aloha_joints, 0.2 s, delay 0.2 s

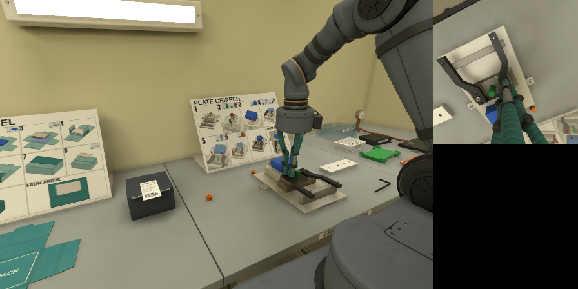R joints 82 -78 22 102 -18 66 137, 434 -181 916, 0 0 -100, -36 93 0, 8. Torso joints 683. Base. Camera -20 238 1222, 88 -34 -34, -38 -93 -4
[1.438, -1.366, 0.391, 1.774, -0.317, 1.148, 2.394, 0.06, 0.683, 0.000, 0.000, 0.000]

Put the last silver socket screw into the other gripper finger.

[1.445, -1.373, 0.395, 1.765, -0.318, 1.154, 2.722, 0.18, 0.683, 0.000, 0.000, 0.000]
